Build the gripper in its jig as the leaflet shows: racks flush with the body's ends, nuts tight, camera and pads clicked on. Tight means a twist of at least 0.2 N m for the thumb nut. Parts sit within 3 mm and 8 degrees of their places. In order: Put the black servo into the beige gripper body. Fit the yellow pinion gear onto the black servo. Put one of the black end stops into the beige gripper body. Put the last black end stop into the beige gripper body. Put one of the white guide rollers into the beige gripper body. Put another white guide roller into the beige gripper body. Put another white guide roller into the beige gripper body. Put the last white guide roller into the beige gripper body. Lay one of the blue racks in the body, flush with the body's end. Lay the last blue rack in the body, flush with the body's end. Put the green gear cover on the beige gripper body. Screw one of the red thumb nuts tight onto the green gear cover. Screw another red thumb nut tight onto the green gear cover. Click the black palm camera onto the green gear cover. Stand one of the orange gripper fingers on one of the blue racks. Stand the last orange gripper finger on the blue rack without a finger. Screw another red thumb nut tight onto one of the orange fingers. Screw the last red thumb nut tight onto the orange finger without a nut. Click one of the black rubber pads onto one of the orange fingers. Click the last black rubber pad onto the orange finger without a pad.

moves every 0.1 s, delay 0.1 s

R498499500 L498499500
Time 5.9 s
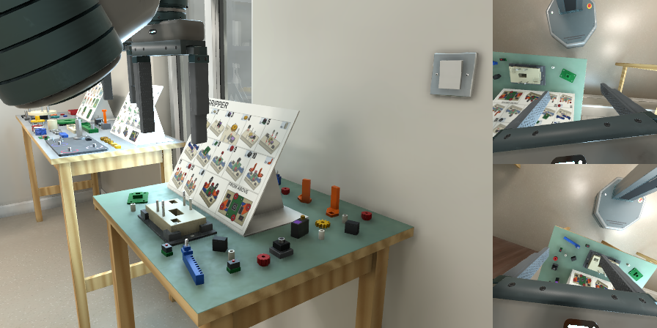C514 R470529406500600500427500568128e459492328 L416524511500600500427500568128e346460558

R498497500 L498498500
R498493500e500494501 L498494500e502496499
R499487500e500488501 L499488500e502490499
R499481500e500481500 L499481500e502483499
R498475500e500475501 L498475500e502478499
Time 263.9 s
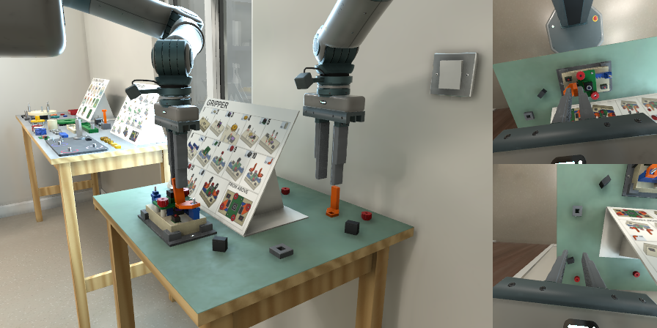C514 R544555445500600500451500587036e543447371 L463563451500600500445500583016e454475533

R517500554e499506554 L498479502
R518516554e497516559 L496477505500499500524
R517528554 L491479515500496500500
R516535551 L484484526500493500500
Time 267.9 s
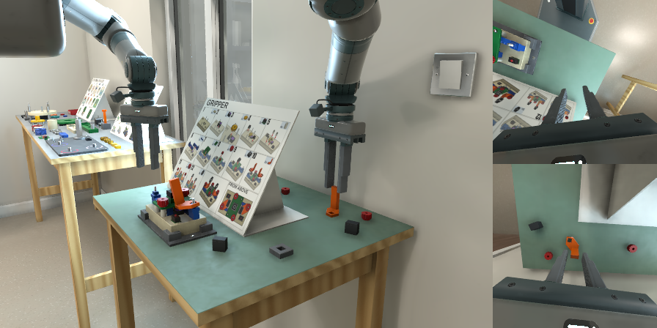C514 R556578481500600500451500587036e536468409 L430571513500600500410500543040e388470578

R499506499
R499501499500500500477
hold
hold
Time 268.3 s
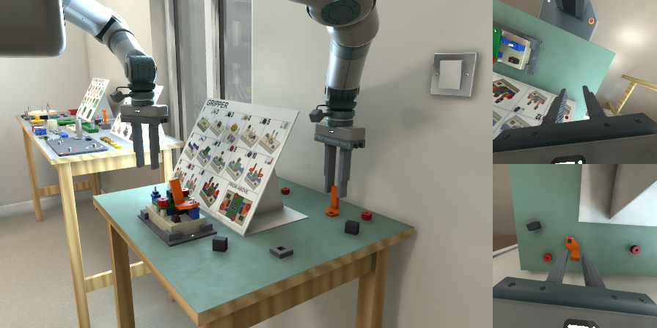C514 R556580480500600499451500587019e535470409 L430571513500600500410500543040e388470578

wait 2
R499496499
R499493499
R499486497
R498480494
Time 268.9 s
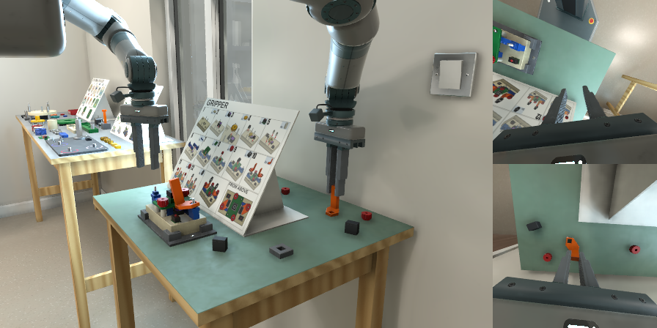C514 R556579481500600499451500587019e536468409 L430571513500600500410500543040e388470578

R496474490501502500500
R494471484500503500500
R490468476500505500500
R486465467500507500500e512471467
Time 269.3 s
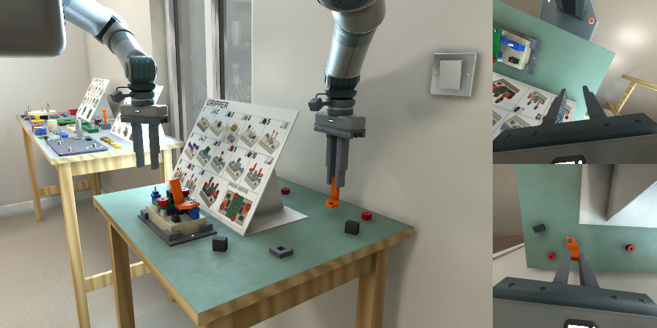C514 R555571477500600500453500588019e539461402 L430571513500600500410500543040e388470578

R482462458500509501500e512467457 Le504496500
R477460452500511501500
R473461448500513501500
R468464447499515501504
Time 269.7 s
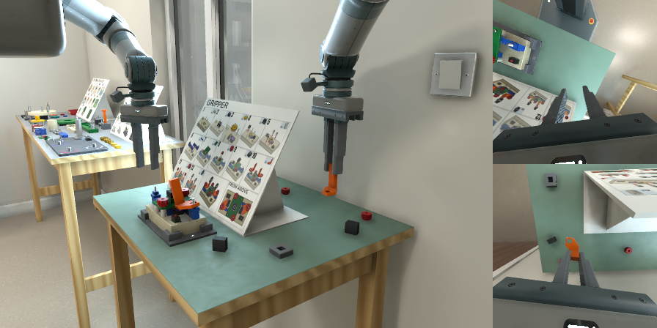C514 R549558464501600501462500593020e543450385 L430571513500600500410500543040e388469578

R462471447499518501490
R456478448499520501504
R449485453500522501500
R443489459500525501500e497495469
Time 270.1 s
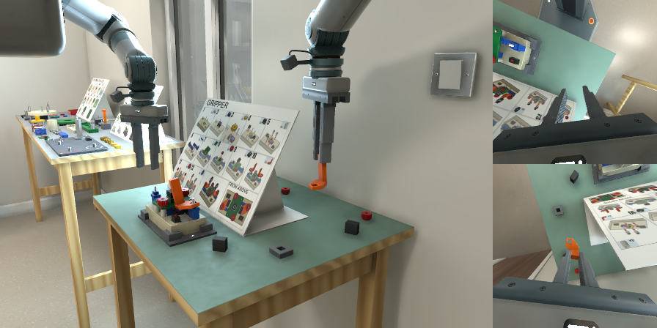C514 R537549447501600500482500598019e543444368 L430571513500600500410500543040e388469578

R437490470499527501500
R433491481499528501500
R430491493499528501500 L499500500
R429491504500527501500
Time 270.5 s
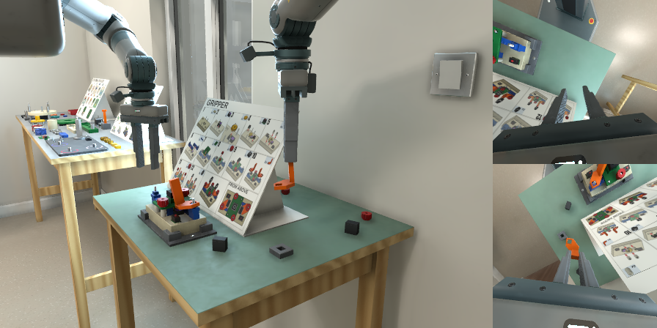C514 R516546437501600500512500599019e542444365 L430571513500600500410500543040e389469578

R431491514500527501500e502511546
R432491521500526501500e501512557
R434492527500525501500e498512567
R435493531500524500500e494514574
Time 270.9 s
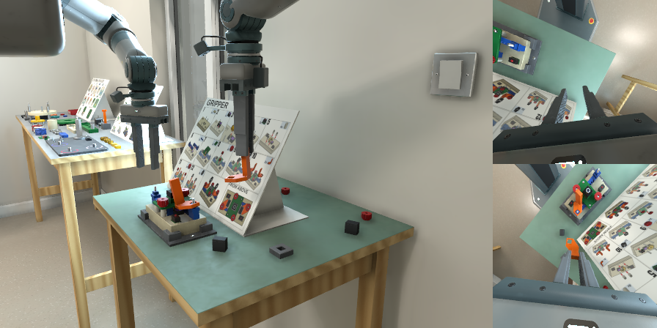C514 R494543442500600500542500591019e543448382 L430571513500600500410500543040e389469578

R437495534500524500500e489516577
R438497536500523500500
R440504536501522501500
R444512535501521500500
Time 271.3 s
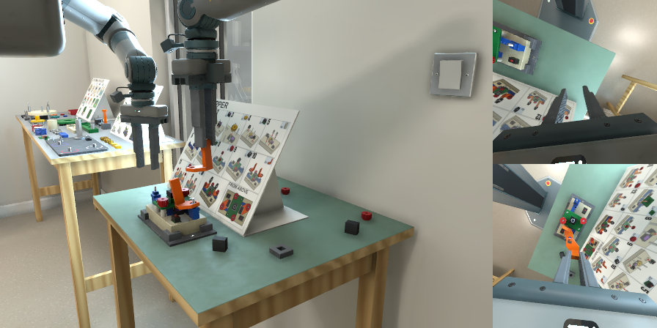C514 R473542454500600499565500576019e538454409 L430571513500600500410500543040e389469578

R450523531501519500500
R457530527501516500500
R468530520501512500500e478533532
R478527513501508501500
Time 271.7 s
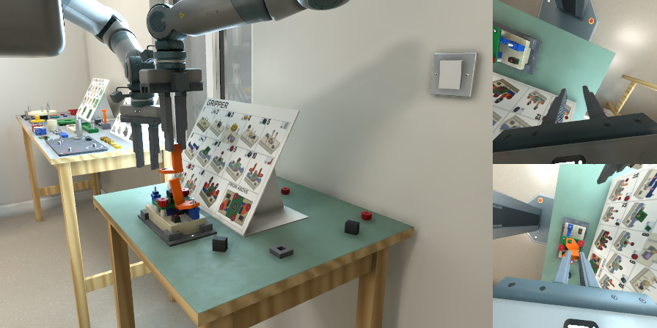C514 R457549465500600499579500561019e528467426 L430571513500600500410500543040e389470578

R488520507
R494515502
R497509500
R499506498
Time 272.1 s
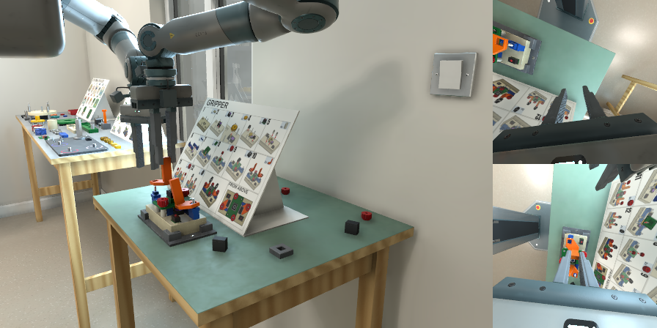C514 R453556468499600500582500557019e526472428 L430571513500600500410500543040e389470578

hold
hold
hold
hold
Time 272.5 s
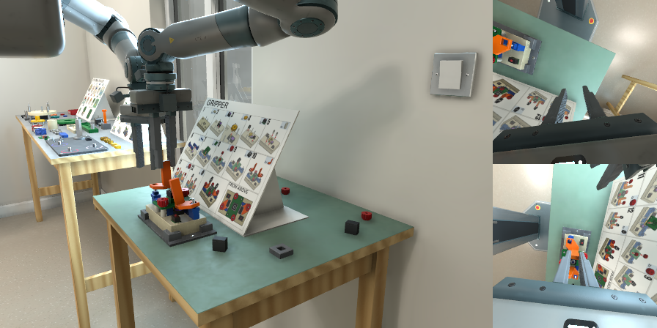C514 R453558467499600500582500557019e526473428 L430571513500600500410500543040e389470578

hold
R499499499
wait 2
R500499500503501502500
R500499501506501504500
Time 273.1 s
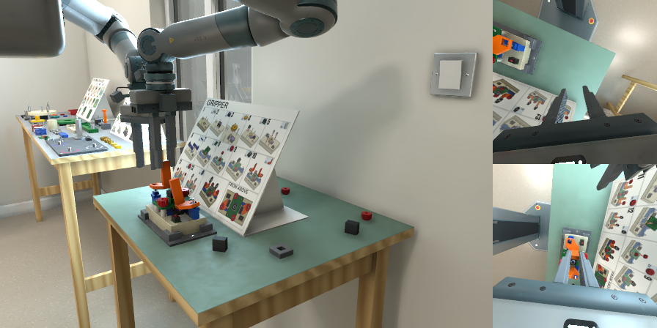C514 R452557468499600501582500557019e526473428 L430571513500600500410500543040e389470579

R500499501
R499499500504501503500
R499499499
hold
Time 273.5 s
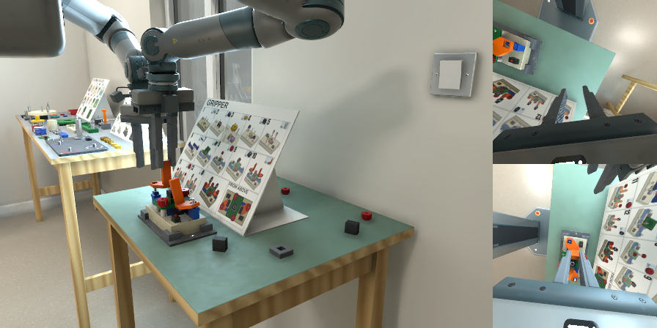C514 R452557468495600506583501556019e528474424 L430571513500600500410500543040e389470578

R500500499500500500500
hold
hold
hold
hold
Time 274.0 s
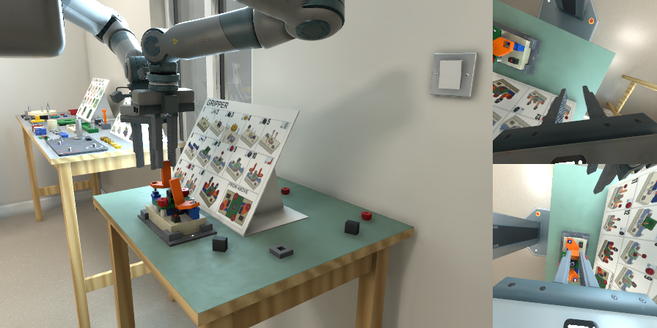C514 R453558468495600506583501556019e528474424 L430571513500600500410500543040e389470578

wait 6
R500500497
R500502496
R500504496500501500500
R500505497
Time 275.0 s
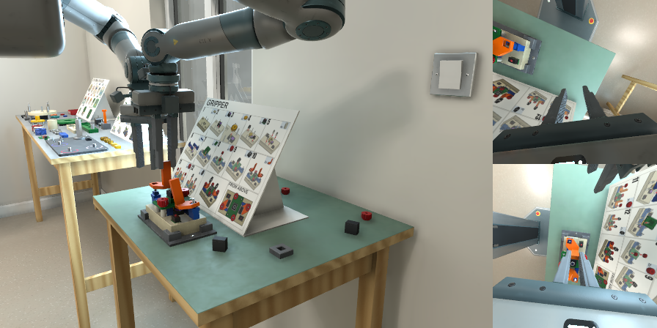C514 R453558468495600506583501556019e528475423 L430571513500600500410500543040e389470578

R500505498
R500505498
R500506498
R500506499
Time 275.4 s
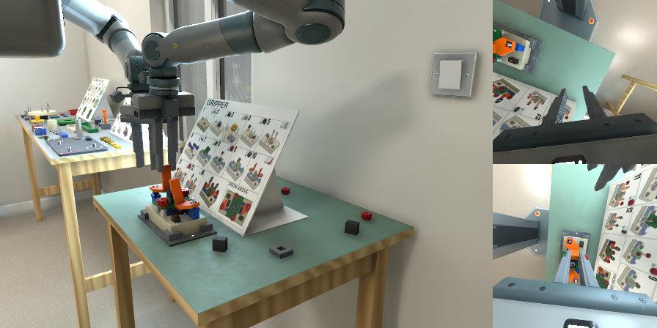C514 R453560468495600505583501555019e528476422 L430571513500600500410500543040e389470578

R500506499
R499506499
R499505498
hold
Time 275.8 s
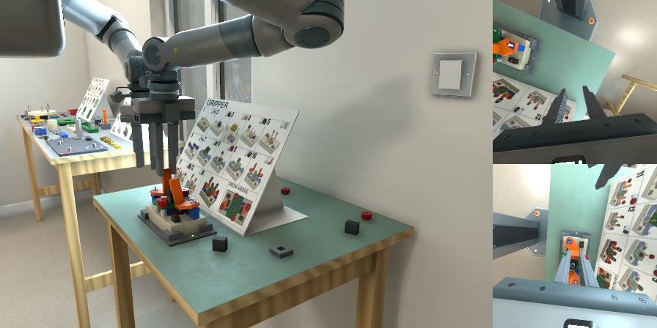C514 R453562468495600506583501555019e527478422 L430571513500600500410500543040e389470578

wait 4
R500499499500500500500
hold
hold
hold
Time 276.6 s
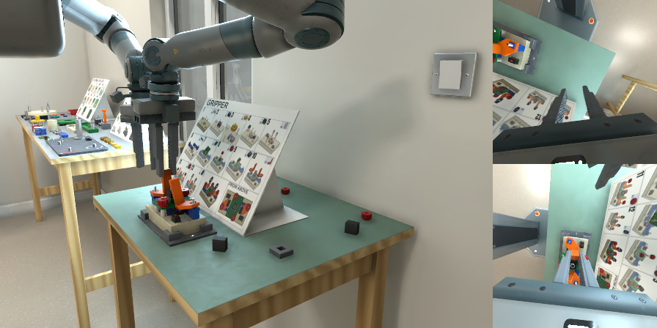C514 R453562468495600506583501555019e528478422 L430571513500600500410500543040e389470579

R499499499500500500510
R499499498500500500507
hold
hold
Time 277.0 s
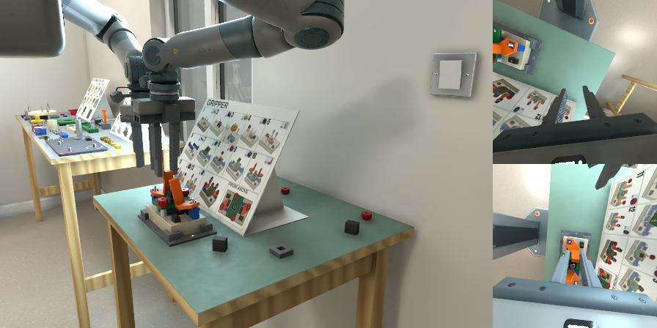C514 R453562468495600506583501555026e527478422 L430571513500600500410500543040e389470579

hold
R500500499
R500499499
R500497499
R500493498 L501498499
R500487498 L504495499
R501482497500499499500 L510488499
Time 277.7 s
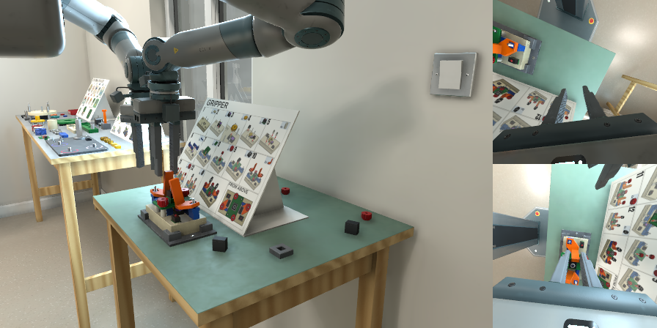C514 R453561468495600506583501555026e528477422 L430571513500600500410500543040e389469579

R503479494498499498500 L519478499
R510480486496497497514 L528467499
R520484475495495496500 L537458499
R530489464496492496500e518477473 L543452498
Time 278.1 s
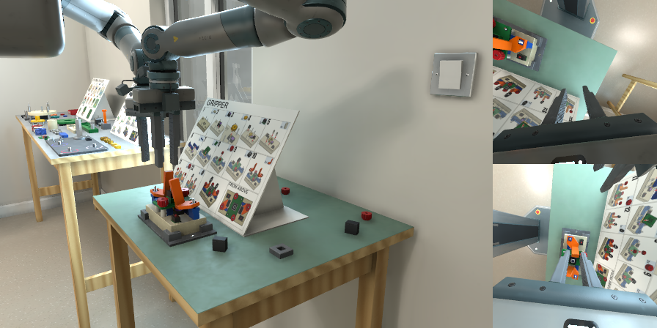C514 R455555465497600503582500557041e530471422 L437563514500600500409500542040e394463578

R539494456497489497500e524477455 L546449498
R545498451499487499500e526476439 L546448498
R548502451499486500500 L546448498
R551506454500485500500 L546448499e529463491
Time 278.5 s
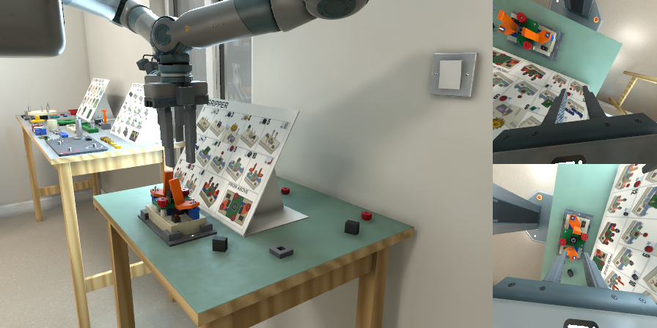C514 R468553452500600500575500567040e538464404 L452547513500600500410500543040e404452577

R553511458500485500500 L546448499e529462489
R556513461500484500500 L546448500e527464488
R558515466500483500500 L547450499
R560516471499483500500 L548456500
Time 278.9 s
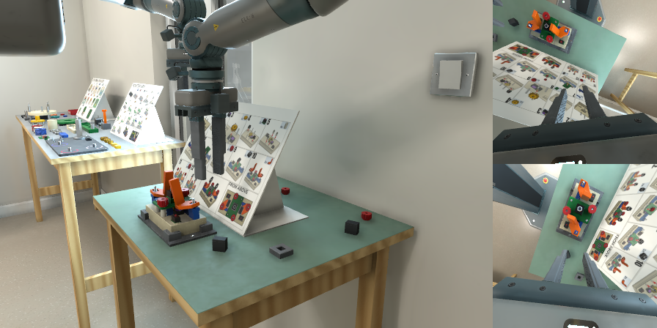C514 R486557438500600500561500579040e542458379 L468530514500600500409500543040e413439573

R563515477500482499500e500481452 L553465500
R565515484500481499500e498487460 L558476500500500500500
R566515491500481499500e497496467 L563487500
R566515499500481500500e497501480 L565496500
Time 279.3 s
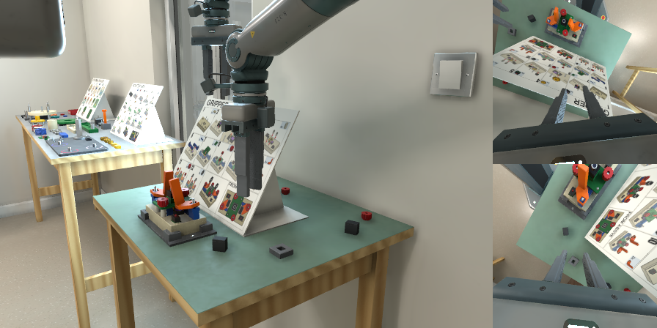C514 R507562431500600500544500590040e542453364 L486519514499600500410500543040e425435566

R566515506500481500500e499501496 L563504501
R565515514500481499500e501500510 L558514501
R563515521500481499500e503501522 L548528502
R560514528500482499500 L539542502
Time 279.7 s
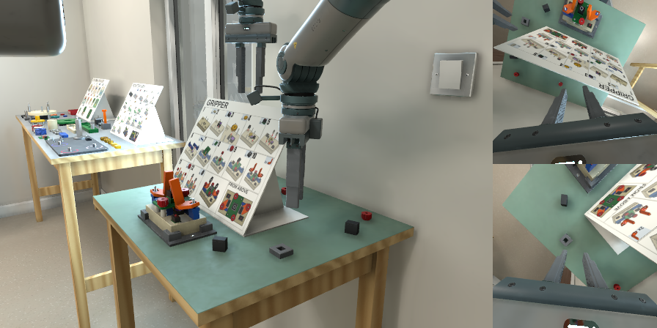C514 R529568433499600500523501597040e542453364 L508520513499600499410499543040e438438557

R558514534500483499500 L530554502
R555513538501484499500 L526561501
R553514541501484499500 L524564501
R550515543501485499500 L523564501
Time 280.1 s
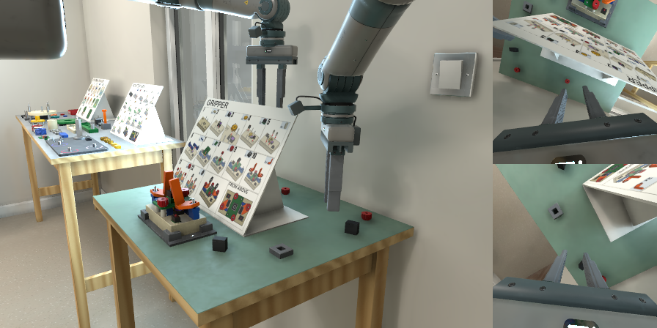C514 R549573444499600500504500600040e542457376 L519538514499600499409499543040e446451550

R547515546500486499500 L521560501
R543515546500487499500 L518555501
R536513543500488499500 L513548501
R528512535501491498500 L509544501
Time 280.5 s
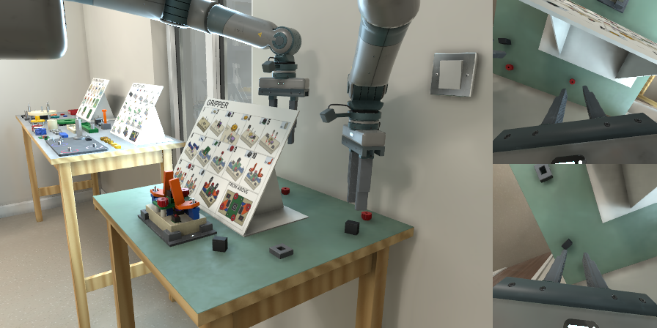C514 R566579459499600500488500599040e540466393 L527557514499600499410499543040e451464542

R517510524501494498500 L504542500
R509509514 L501542499
R503506505500498499500 L499542500
R500504502 L499538500
